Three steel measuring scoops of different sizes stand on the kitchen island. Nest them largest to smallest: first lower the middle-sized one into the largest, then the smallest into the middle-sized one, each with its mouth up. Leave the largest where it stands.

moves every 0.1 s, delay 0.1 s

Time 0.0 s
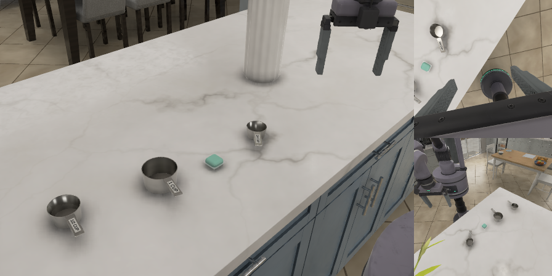C534 R575585447500600501600500498110e580482377

hold
R496501498
R491503496500499500500
R484503493501498500500
R478503490502497501500
R471505486502495501500
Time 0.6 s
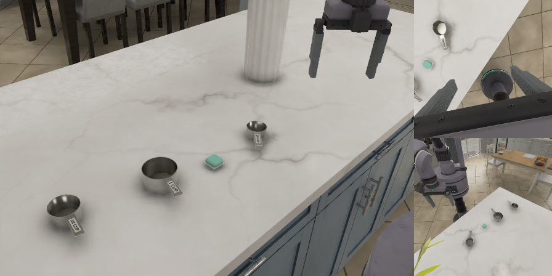C534 R570586445500600502600500501110e579481376

R464507484502495501500
R460510483502495501500
R459511483502495501500
R459510483502495501500
R459509482502494501500
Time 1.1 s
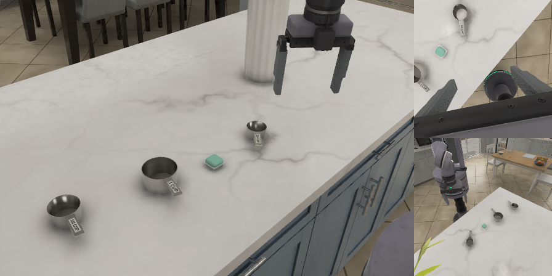C534 R549591436499600506599501510110e571479371

R459510482502494502500
R460510483502495502500
R461510484502495502500
R461509485502495502500
R461509483502495501500
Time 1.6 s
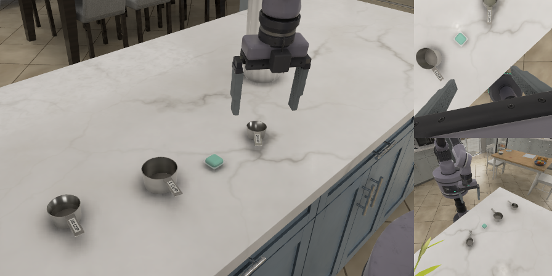C534 R527597426497599510598501520110e561479367

R461510480502494501460
R460511480501494502460
R459512482501495502460
R458513483502495502500
R457513484502494502460
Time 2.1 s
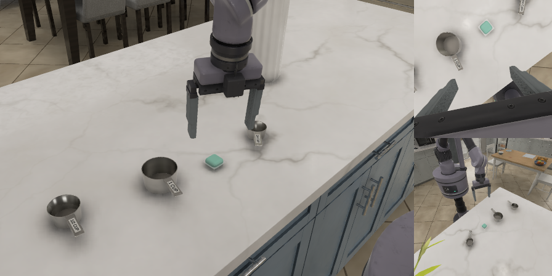C534 R505603416495599513595501530096e549483364

R459513484502494502466
R461513485502495502500
R461513486502495502500
R459514487503494502500
R458515486503494501500
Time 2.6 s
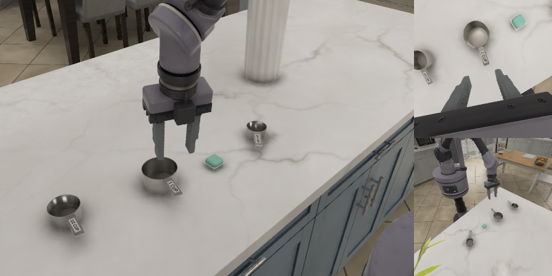C534 R485610409492598516592501539051e536490361

R459515484502494501500
R459516484502494502500
R459517485502495502500
R459518485502495502500
R460518485502494502500
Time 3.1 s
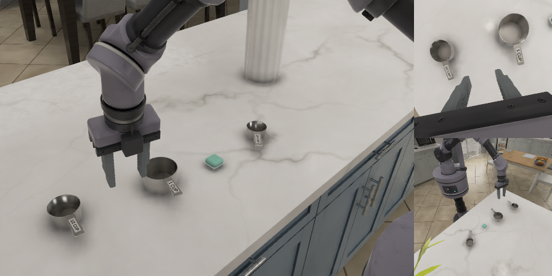C534 R460619400489598519587500549051e523502357

R462519487503494502500
R464521489503495502500
R468522491502496502500
R474521494
R482517496
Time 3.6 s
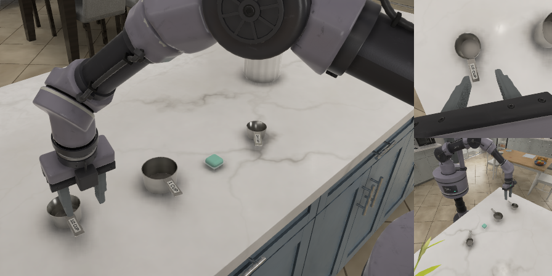C534 R441631393486597522582499557051e511518353

R489511499
R495506500500499501500
hold
hold
R500501501
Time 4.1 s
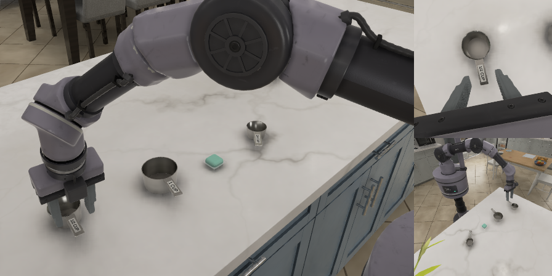C534 R437635392485596522582500558051e508526353

R499503501
R499505502
R499509502
R498514502500500501485
R497517503
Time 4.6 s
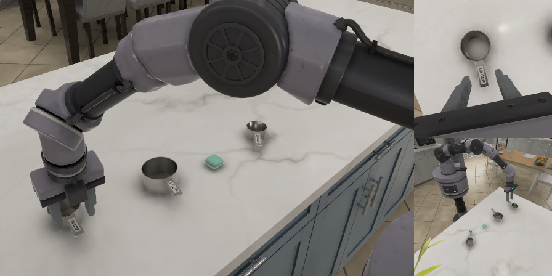C534 R437638393485596522582500558051e508528353

R497517503
R497514503500500500500
R498511502
R499508501
R498505501
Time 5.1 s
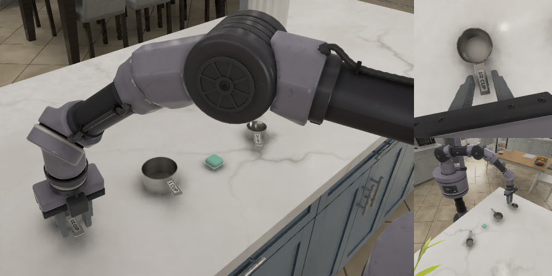C534 R435646394485596522582500557036e507537354

hold
hold
R500500500500500500464
hold
hold
hold
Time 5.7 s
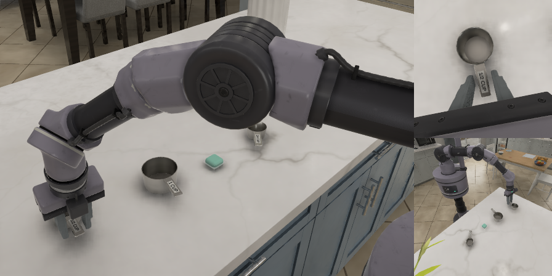C534 R435647394485596522582500557025e506539354

hold
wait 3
R500495501
R501490501
R503485501
R506481501
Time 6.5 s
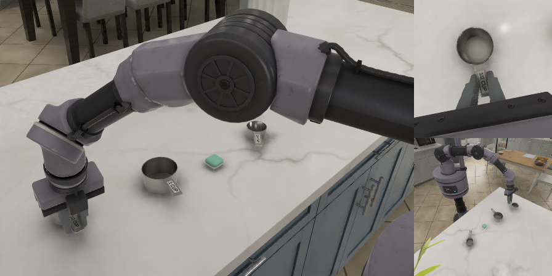C534 R435644394485596522582500558019e507537354

R510477504500497500500
R514476509500494500500
R518478512500493499500
R520483513500493499500
R519488512500493499500
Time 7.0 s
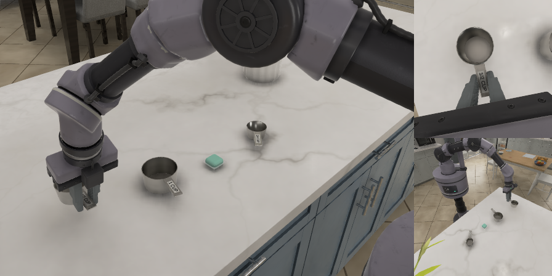C534 R442632399482596520576501565019e511522357

R516492511500494499500
R511495508500496500500
R508497506500498500500
hold
hold
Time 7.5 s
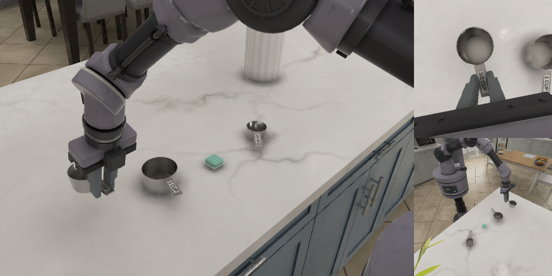C534 R449629404481596519571500571019e516515360

hold
R504499502500498500500
R508498505500496499500
R513497509499495499500
R518497513499493498500
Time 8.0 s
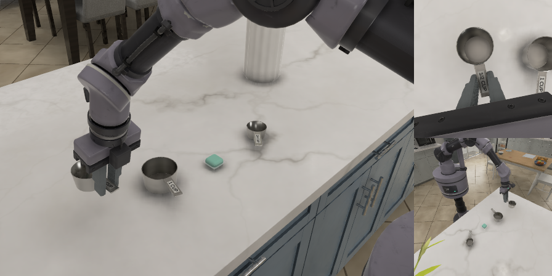C534 R452628405481597518568500574019e517514361

R522496516499490498500
R525496518499489497500
R527497519498489497500
R527496520498489497500
R527496520499489497500
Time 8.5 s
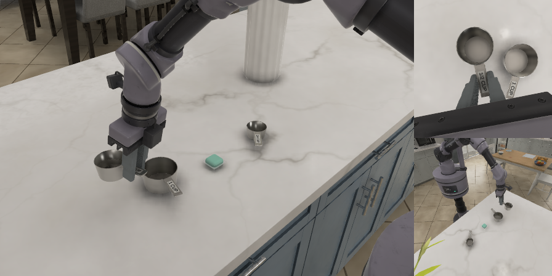C534 R465626415482598511552500585019e524510368

R526497519499489497500
R526498519499489497500
R526499520499488497500
R527500520499488497500
R527502519499490498500
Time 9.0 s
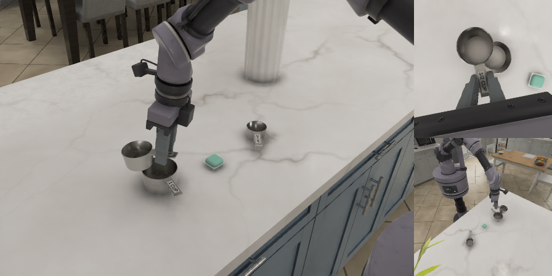C534 R479625426485599505531500595019e531509376

R522505516499493498500
R516508513500495498500
R510508508
R505507503
hold
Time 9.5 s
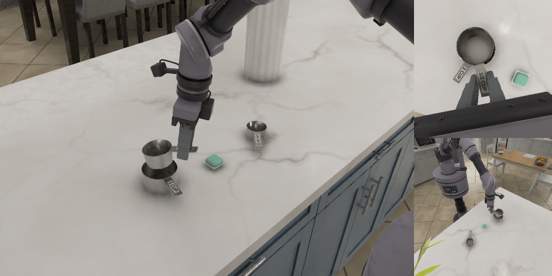C534 R489629434487599503521500598019e536511382

hold
hold
R500503500500500501500
R500506500
R500509499
R500510499
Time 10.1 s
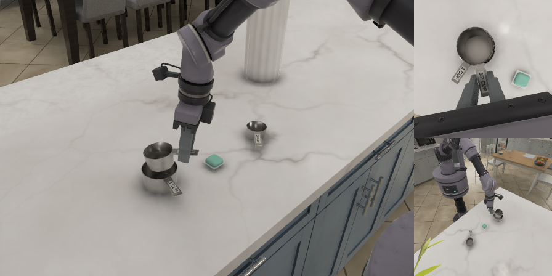C534 R489631434486599503521500598019e536513382

R500511499
R500512500
R499513500
R499513500
R499512499
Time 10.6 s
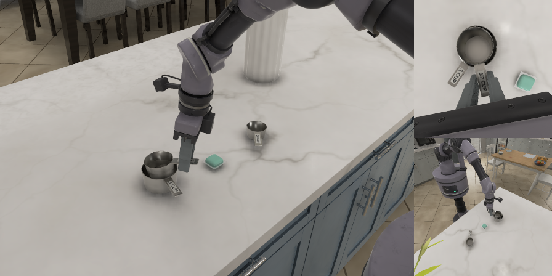C534 R489637433487599503521500598019e535517384

R500509499500499501500
R501507500
R501505501500500500500
R500503501
R500501501
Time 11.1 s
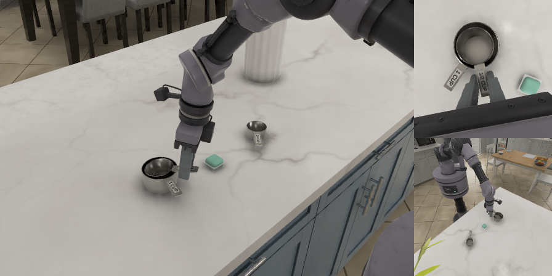C534 R489642433486599502521501598019e534520385

hold
hold
R500500500
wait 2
R500501500
R499502500500500500514
R499501500500500500512
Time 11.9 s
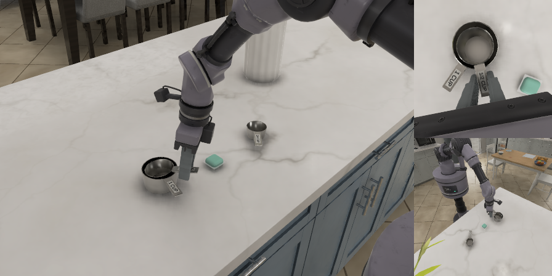C534 R489643433486599502521500598019e534521385

hold
hold
hold
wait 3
R500499500
R501494500
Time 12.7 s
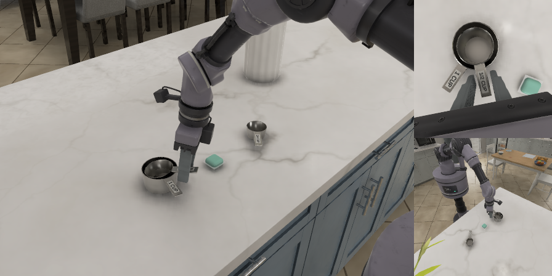C534 R489643433486599502521500598031e534521385

R502487500
R505478501
R508474501
R507478501
R504486500
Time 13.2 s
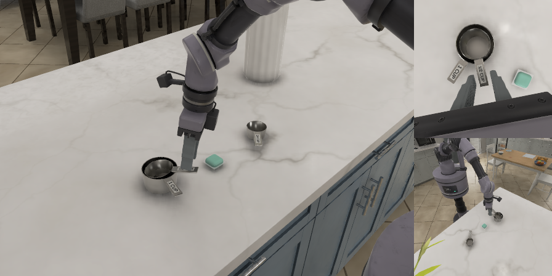C534 R491633434486599503521500598031e536514383

R501494500
R501499500
hold
hold
R502499502500502500500
